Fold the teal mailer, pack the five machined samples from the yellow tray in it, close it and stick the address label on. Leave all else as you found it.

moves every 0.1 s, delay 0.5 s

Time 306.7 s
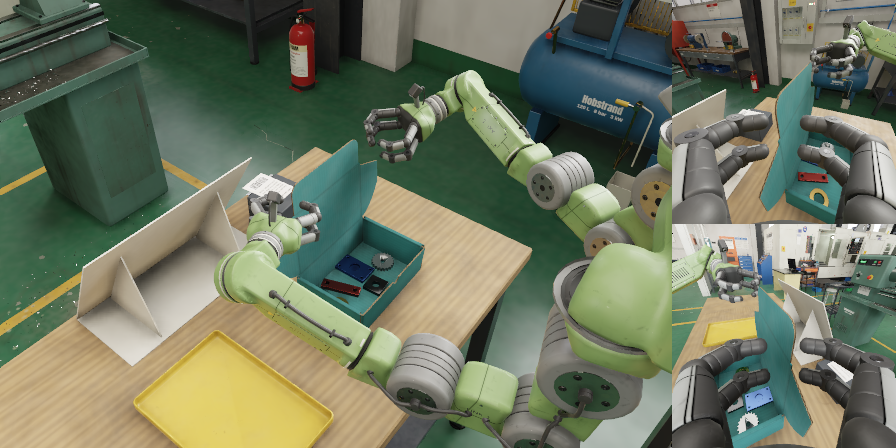C542 R521682516416526452450497586031t519476631i518524631m482524631r482477631e613679479 L479683463522527594597504476030t518523630i518477630m482476630r482523631e536687373

R500499499 L500500500
hold
L502499499
hold
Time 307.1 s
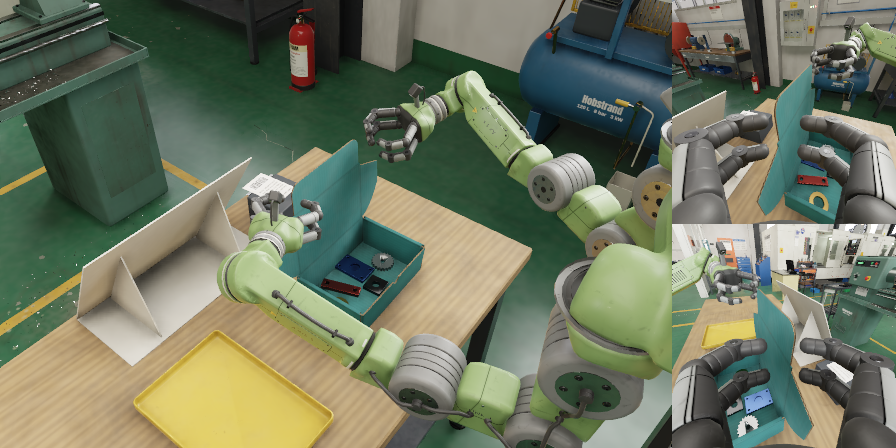C542 R521682516416526452450496586031t519476631i518524631m482524631r482477631e613679479 L480683463521527594597505477030t518523630i518477630m482476630r482523631e536687373

hold
R488503495499500500500 L500503514500500499500
R475507491498500499500 L500507528500500498500
R469508485 L505509534
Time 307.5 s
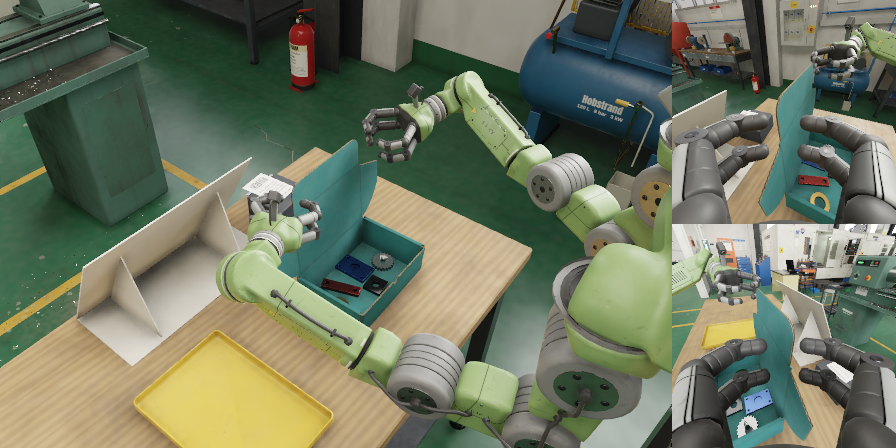C542 R521682516416526452450496586031t519476631i518524631m482524631r482477631e613679479 L479683464521527594597505477030t518523630i518477630m482476630r482523631e536687373

R472507482 L511508531
R484504485500501500500 L511504518
hold
L503498499
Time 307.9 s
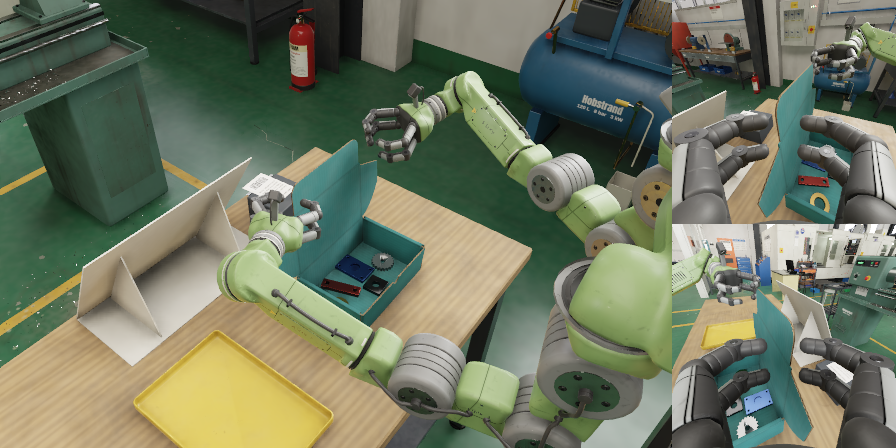C542 R518682515416525452450497586031t519476631i518524631m482524631r482477631e610679479 L480684467521527594597504477030t518523630i518477630m482476630r482523631e535687376

hold
hold
hold
R500499499
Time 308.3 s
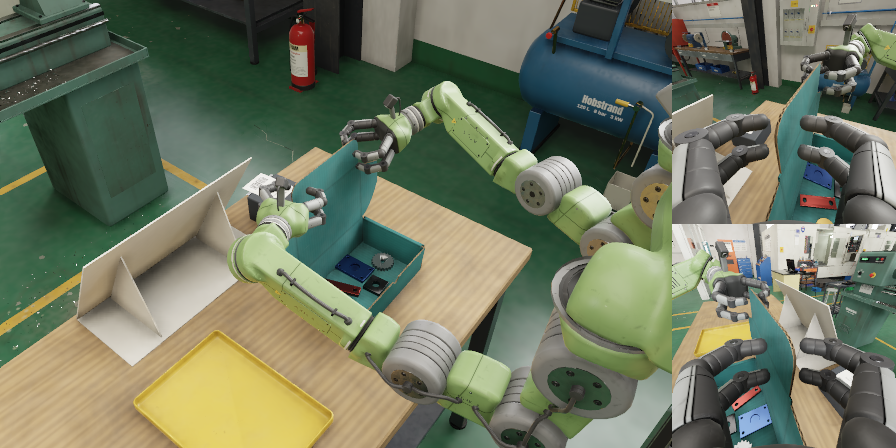C542 R508685510416526452450499587031t519476631i518524631m482524631r482477631e607681476 L482687478522527594597503477030t518523630i518477630m482476630r482523631e536688379

R500499498
hold
hold
hold
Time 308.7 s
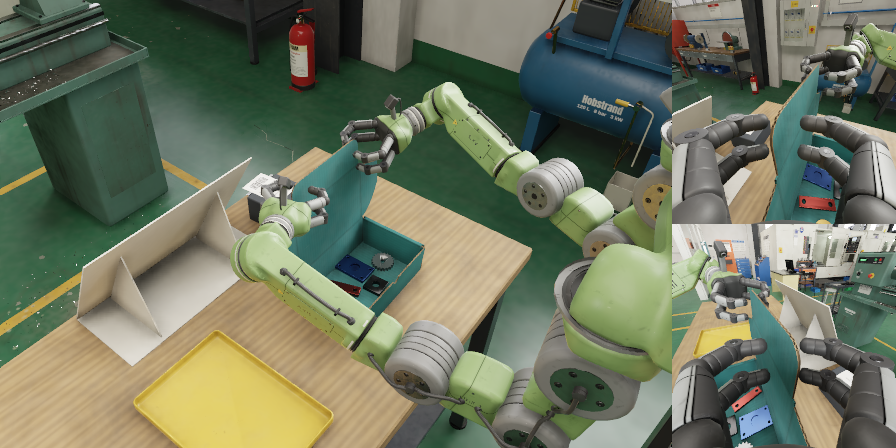C542 R509685509416526452450499587031t519476631i518524631m482524631r482477631e607681476 L483687478522527594597504477030t518523630i518477630m482476630r482523631e536688379

hold
Rt500505500i500495500m500495500r500505500 Lt500495500i500505500m500505500r500495500
hold
Rt500505500i500495500m500495500r500505500 Li500505500m500505500r500495500
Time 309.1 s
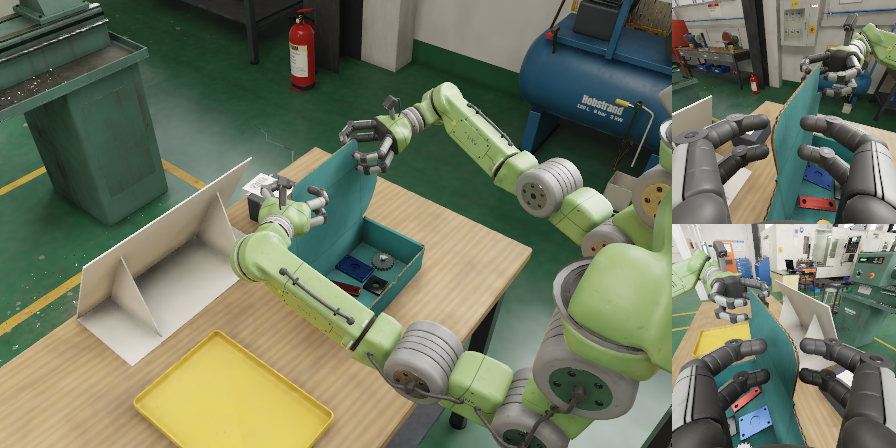C542 R508685509416526452450499587031t519476631i518524631m482524631r482477631e607681476 L483687478521527594597504477030t518523630i518477630m482476630r482523631e536688379

Ri500495500m500495500r500505500 Lt500498500i500505500m500505500r500495500
Rt500502500i500495500m500495500r500505500 Lt500498500i500505500m500505500r500495500
Rt500503500i500495500m500495500r500505500 Lt500498500i500505500m500505500r500495500
Rt500503500i500495500m500495500r500505500 Lt500497500i500505500m500505500r500495500
Rt500504500i500495500m500495500r500505500 Lt500496500i500505500m500505500r500495500
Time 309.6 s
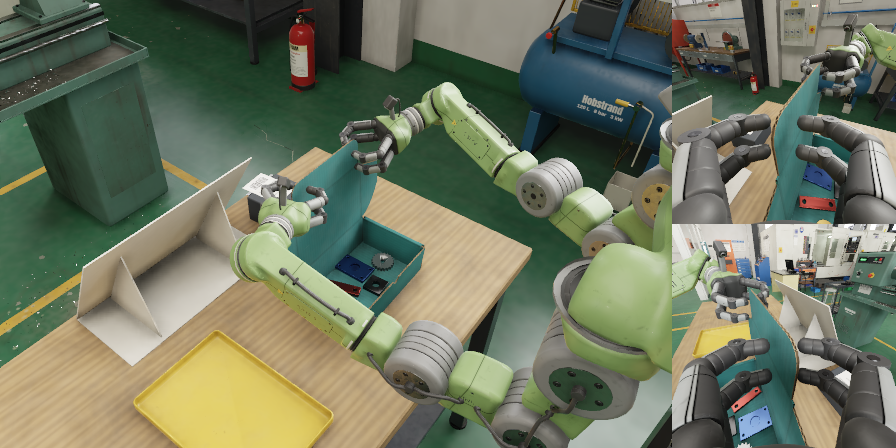C542 R508685509416526452450499587023t519481631i518520631m482520631r482480631e607681476 L483687478522527594597504477022t518519630i518481631m482480630r482519631e536688379

Rt500504500i500495500m500495500r500505500 Lt500496500i500505500m500505500r500495500
Rt500504500i500495500m500495500r500505500 Lt500496500i500505500m500505500r500498500
Rt500504500i500500499m500500499r500505500 Lt500496500i500505500m500505500r500500499
Rt500505500r500502500 Lt500496500i500505500m500500499r500500499
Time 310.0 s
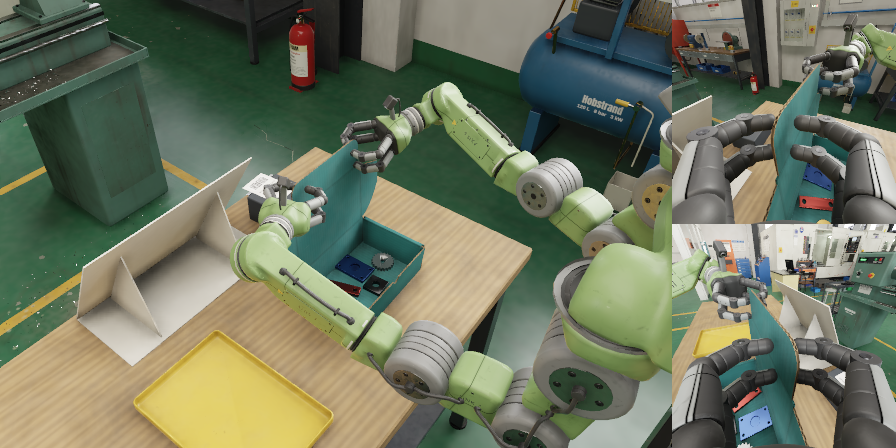C542 R508685509416526452450499587014t519484631i518514631m482514631r482486631e607681476 L483687478522527594597504477014t518516630i518486631m482486630r482514631e536688379

Rt500505499i500501499m500501499r500500499 Lt500499499i500502498m500502498r500496498
Rt500505500 Lt500496497i500507495m500507495r500492496
Rt500501498i500496498m500496498r500504498 Lt500494495i500511492m500512493r500488494
Rt500504496i500491495m500491495r500509496 Lt500494495i500513491m500513492r500487493
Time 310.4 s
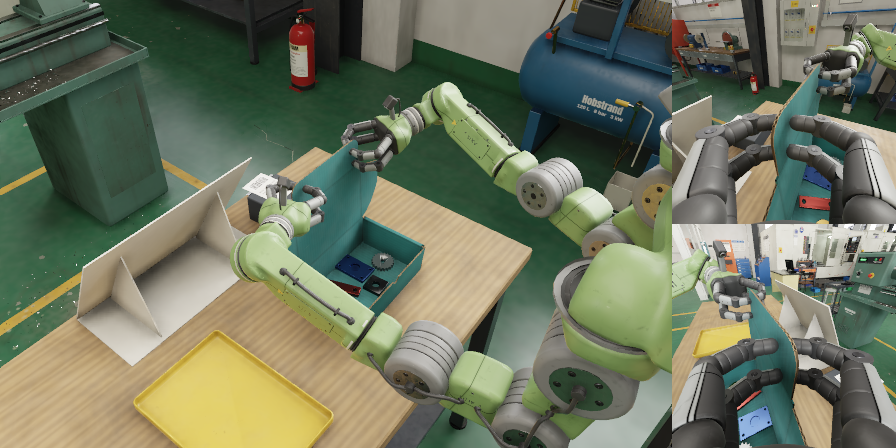C542 R508685509416526452450499587005t519489631i518510631m482510631r482491631e607681476 L483687478522527594597503477004t518511631i518492631m482491631r482511631e536688379

Rt500506494i500486492m500486492r500512493 Lt500494496
Rt500507495r500512493
Lm500512493
Ri500488493
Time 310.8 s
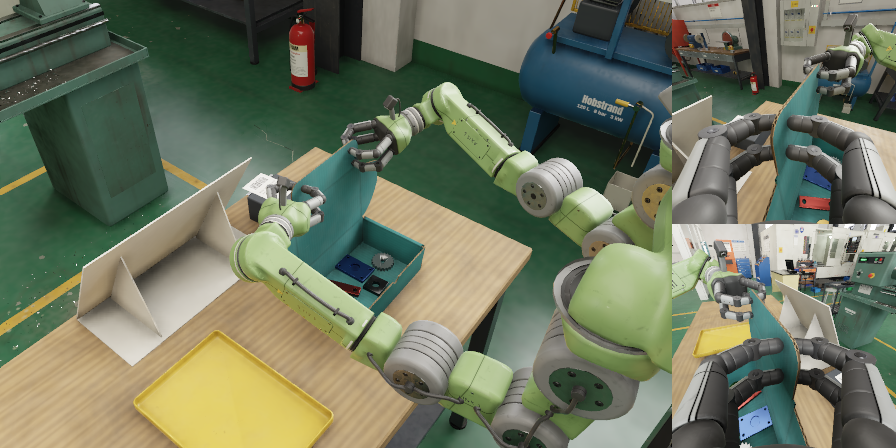C542 R508685509416525452450499587003t519493632i518512631m482512631r482492630e607681476 L483687478522527594597503477001t518510630i518492631m482492630r482510630e536688379

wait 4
L501499498
L501498497
hold
hold
hold
